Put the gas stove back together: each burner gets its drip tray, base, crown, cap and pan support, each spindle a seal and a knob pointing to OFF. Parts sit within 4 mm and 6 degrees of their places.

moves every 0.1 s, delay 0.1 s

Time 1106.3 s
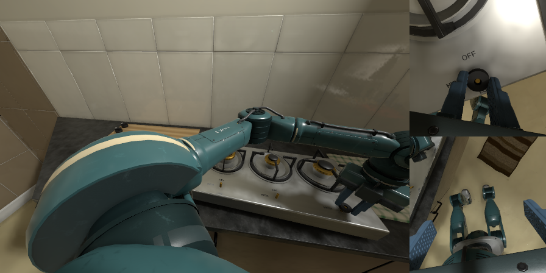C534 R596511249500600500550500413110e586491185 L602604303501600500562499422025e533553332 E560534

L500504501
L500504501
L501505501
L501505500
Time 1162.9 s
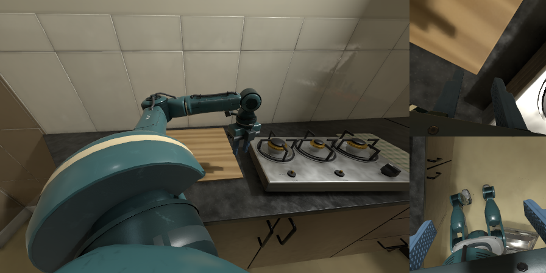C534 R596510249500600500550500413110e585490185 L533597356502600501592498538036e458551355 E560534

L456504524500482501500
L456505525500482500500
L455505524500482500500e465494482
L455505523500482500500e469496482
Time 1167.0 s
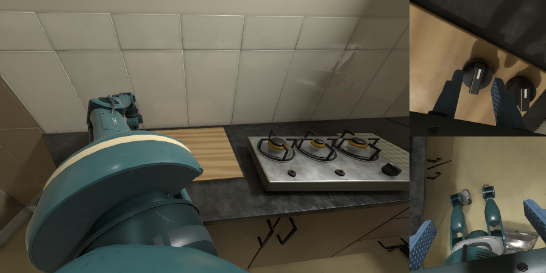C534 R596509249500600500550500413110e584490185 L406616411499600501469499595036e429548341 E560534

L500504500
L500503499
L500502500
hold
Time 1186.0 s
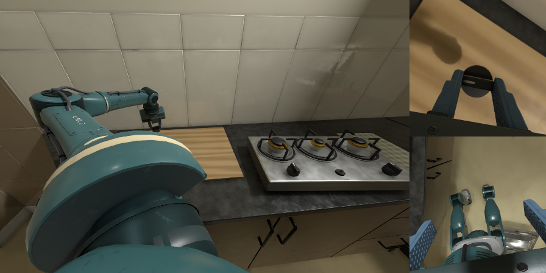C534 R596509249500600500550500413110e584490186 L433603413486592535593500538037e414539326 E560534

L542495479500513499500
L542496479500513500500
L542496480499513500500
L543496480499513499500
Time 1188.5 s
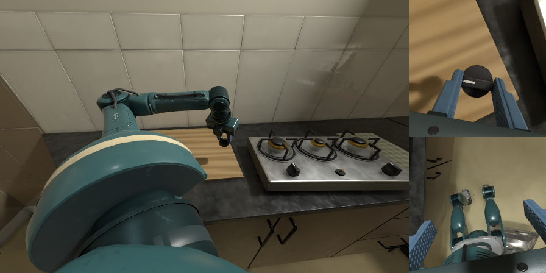C534 R596509249500600500550500413110e584490185 L521591368521593532584500445037e436545346 E560534

L543493476500514500500
L542495475500514500500
L540497476500515500500
L541498478500515500500e538505512
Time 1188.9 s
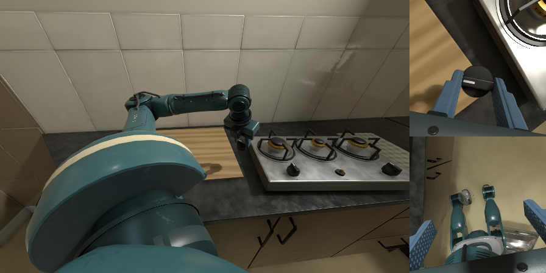C534 R596509249500600500550500413110e584490185 L539588358527593526570500428037e450550353 E560534

L541496478500514499500
L541494478500514499500
L543496479500514500500
L544498482500514500500
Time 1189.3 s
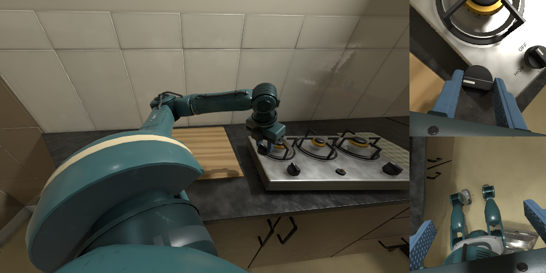C534 R596508250500600500550500413110e583489186 L557586349532593520552500415037e468551357 E560534

L546500485500514500500
L547501488500514499500
L547501488500514499500
L546501488500514499500
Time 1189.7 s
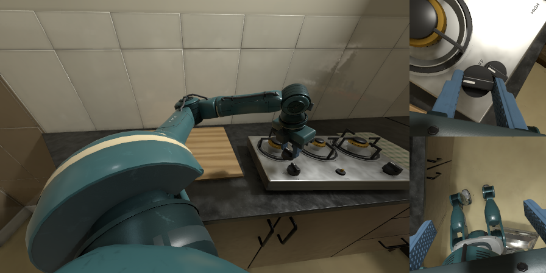C534 R596508249500600500550500413110e583489186 L578586342536593512533500406037e487553357 E560534

L545500489500514499500
L547500491500513499500
L547500497501511500500
L547501503501509500500
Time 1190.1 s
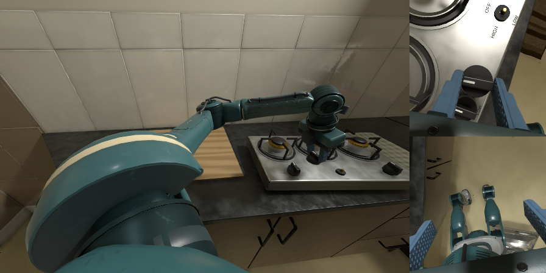C534 R596508249500600500550500413110e583489186 L598586338537593504513499401037e505554352 E560534

L545502507500506499500e536494480
L541503508500504499500e532493479
L535506502501504499500
L529509495501504499500
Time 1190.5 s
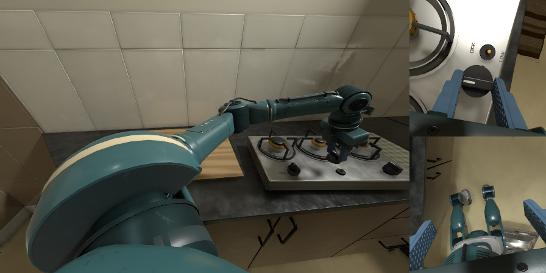C534 R596508249500600500550500413110e583489186 L615587340537593501505499400037e522551342 E560534

L524510494500503499500
L519509495500502499500
L510508497
L503507499500501500500
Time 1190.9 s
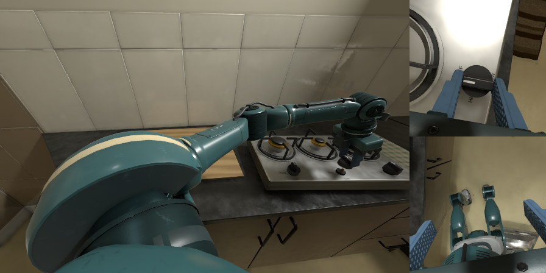C534 R596508249500600500550500413110e583489186 L627591337538593499499500400037e532551334 E560534

L500506500
L500505500
L500504499
hold
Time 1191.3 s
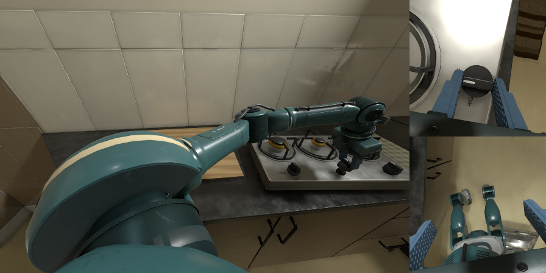C534 R596508249500600500550500413110e583489186 L627594337538593499498500400037e533553333 E560534

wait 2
L500501500
L501502500
L501502500
L500502500
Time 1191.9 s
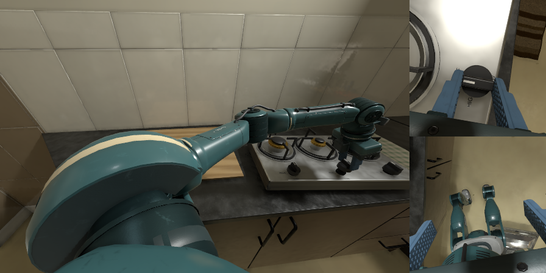C534 R596508249500600500550500413110e583489186 L627594337538593499498499400037e533553333 E560534

L500502500
L500503500
L500504500
L500505500
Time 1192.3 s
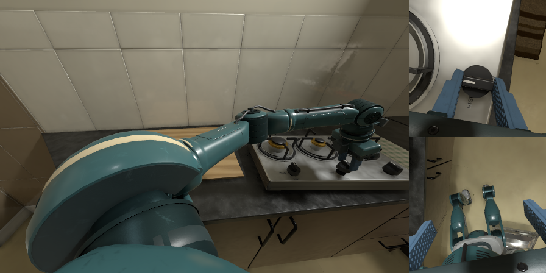C534 R596508249500600500550500413110e583489186 L627596337538593499498499400037e533554333 E560534

L500505501
L500504501
L500504500
L500504500
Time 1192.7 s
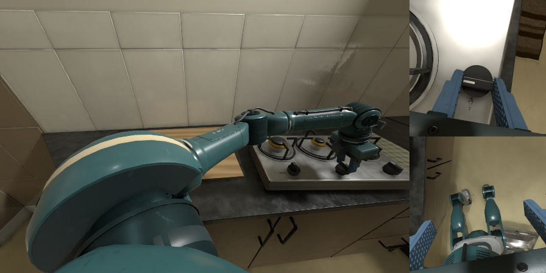C534 R596508249500600500550500413110e583489186 L627598337538593499498499400037e533555333 E560534

L500503500
hold
hold
hold
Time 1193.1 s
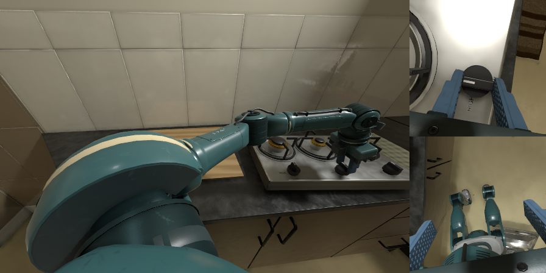C534 R596508249500600500550500413110e583489186 L627598337538593499498499400037e533555333 E560534

hold
hold
hold
L500501500
hold
L500500500
hold
hold
hold
L500499499
hold
L500500500
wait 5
L500500500500500500515
hold
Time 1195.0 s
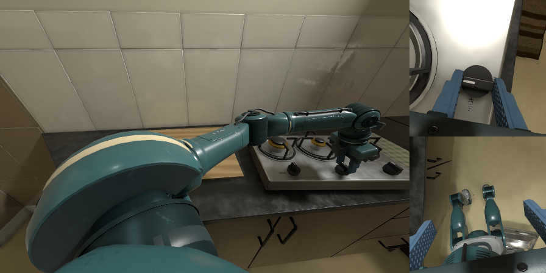C534 R596508249500600500550500413110e583489186 L627598337538593499499499400037e533555333 E560534

hold
L500500500501500499500
hold
L499497500500500500500
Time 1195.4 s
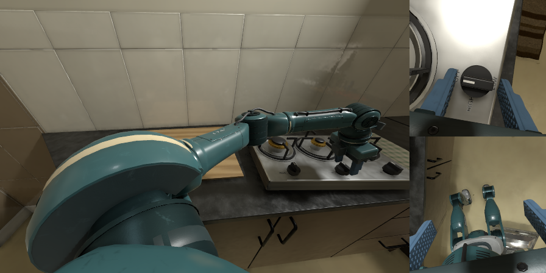C534 R596508249500600500550500413110e583489186 L627598337538593499498500400052e532555333 E560534

L498494501
L497486500
L495477498500499500500
L489469496500497501500
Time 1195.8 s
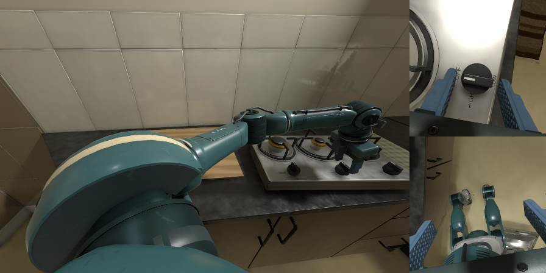C534 R596508249500600500550500413110e583489186 L627595337538593499499500400052e532554334 E560534

L481465495499495502500
L473465494499493502500
L466468492499492503500
L473479493499494503500
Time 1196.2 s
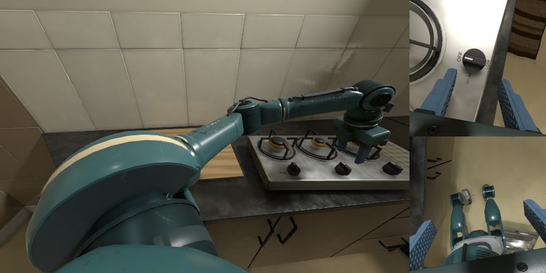C534 R596508249500600500550500413110e583489186 L619581335536593501506499400052e527549339 E560534

L488492497499497502500
hold
hold
L481491497500495502540e488493508
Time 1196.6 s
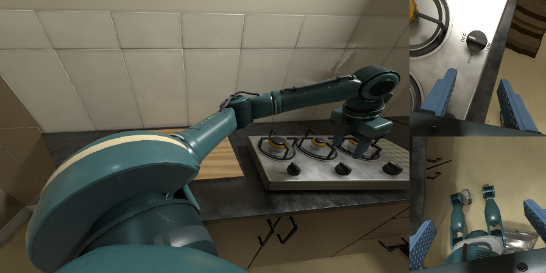C534 R596508249500600500550500413110e583489186 L612575333534594503512498401052e523547342 E560534

L462481495499490503540
L453478494499488504540
L453480494498487505540
L453481493498487505537e476490512
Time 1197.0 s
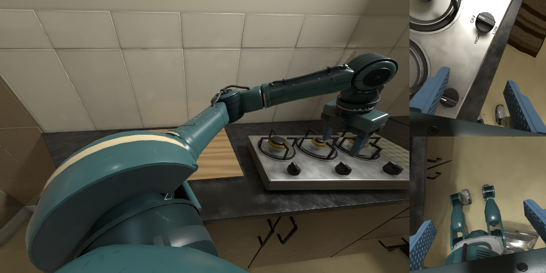C534 R596507249500600500550500413110e583489186 L599569331530595506523498403073e516544346 E560534

L454479493499488504500e473480511
L452478494499488505500e469471510
L451478495498487505500e467469507
L453478495498488505500e467472504
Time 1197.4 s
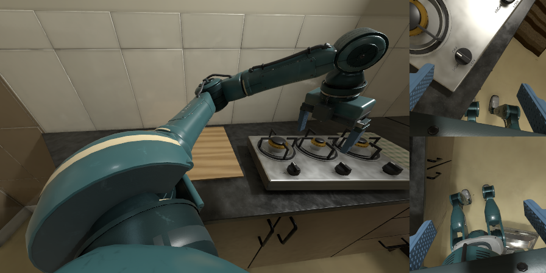C534 R596508249500600500550500413110e583488186 L581561329524597509539499408104e504536351 E560534

L458480494498490504500e470474501
L470485496498492503500e477478500
L482491498499495502500e487488499
L492497499499498502500
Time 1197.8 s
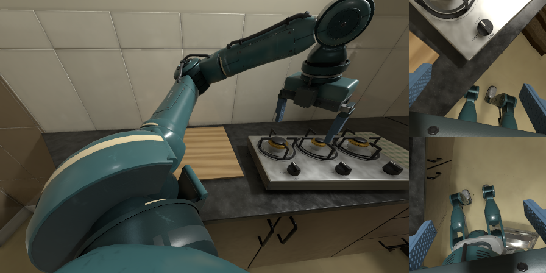C534 R596507249500600500550500413110e583489186 L561552326517598510555499416110e491525353 E560534

hold
hold
hold
hold
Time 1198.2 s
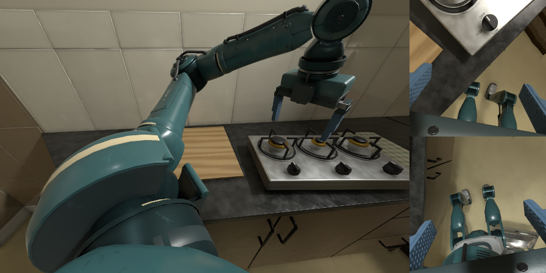C534 R596507249500600500550500413110e583489186 L559550326515598509557499418110e490524352 E560534

L500500500
hold
hold
hold
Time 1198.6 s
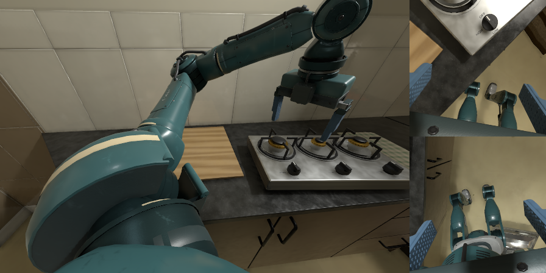C534 R596507249500600500550500413110e583489186 L559550326515598509556499417110e490524352 E560534

hold
hold
hold
hold
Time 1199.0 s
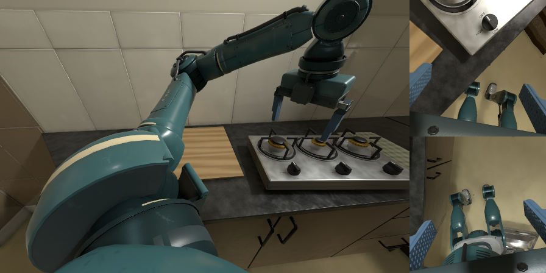C534 R596507249500600500550500413110e583489186 L559550326515598509556499417110e490524352 E560534

done
